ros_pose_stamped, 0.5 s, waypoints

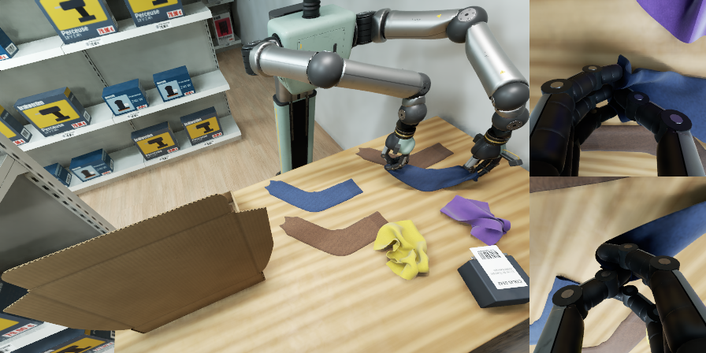R 526 112 97, 0 -1 -100, 83 56 0, 0, tips 0 4 140, 23 -9 140, 0 17 150, -23 -8 141. L 668 355 84, 1 9 -100, -10 -99 -9, 0, tips 0 5 142, 23 -5 144, 0 -12 147, -23 -5 145. Base. Camera 983 -494 805, -65 15 -74, 35 93 -12
right_pose: {position: {x: 0.5255, y: 0.1120, z: 0.0966}, orientation: {x: 0.467, y: 0.884, z: -0.002, w: 0.002}}
right_gripper: {position: 0.0000}
right_thumb: {thumb_x: 0.0000, thumb_y: 0.0039, thumb_z: 0.1399}
right_index: {index_x: 0.0230, index_y: -0.0086, index_z: 0.1401}
right_middle: {middle_x: 0.0000, middle_y: 0.0165, middle_z: 0.1497}
right_ring: {ring_x: -0.0230, ring_y: -0.0082, ring_z: 0.1406}
left_pose: {position: {x: 0.6682, y: 0.3551, z: 0.0843}, orientation: {x: -0.998, y: 0.049, z: -0.004, w: 0.047}}
left_gripper: {position: 0.0000}
left_thumb: {thumb_x: 0.0000, thumb_y: 0.0053, thumb_z: 0.1424}
left_index: {index_x: 0.0230, index_y: -0.0048, index_z: 0.1442}
left_middle: {middle_x: 0.0000, middle_y: -0.0118, middle_z: 0.1468}
left_ring: {ring_x: -0.0230, ring_y: -0.0051, ring_z: 0.1446}
base: {forward: 0.0000, left: 0.0000, turn_left: 0.000}

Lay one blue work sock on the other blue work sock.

right_pose: {position: {x: 0.5243, y: 0.1059, z: 0.1034}, orientation: {x: 0.467, y: 0.884, z: -0.003, w: 0.002}}
right_thumb: {thumb_x: 0.0000, thumb_y: 0.0189, thumb_z: 0.1289}
right_index: {index_x: 0.0230, index_y: -0.0086, index_z: 0.1406}
right_middle: {middle_x: 0.0000, middle_y: -0.0104, middle_z: 0.1384}
right_ring: {ring_x: -0.0230, ring_y: -0.0084, ring_z: 0.1399}
left_pose: {position: {x: 0.6655, y: 0.3528, z: 0.1010}, orientation: {x: -0.998, y: 0.044, z: -0.003, w: 0.046}}
left_thumb: {thumb_x: 0.0000, thumb_y: -0.0013, thumb_z: 0.1393}
left_index: {index_x: 0.0230, index_y: -0.0042, index_z: 0.1442}
left_middle: {middle_x: 0.0000, middle_y: -0.0037, middle_z: 0.1441}
left_ring: {ring_x: -0.0230, ring_y: -0.0041, ring_z: 0.1440}
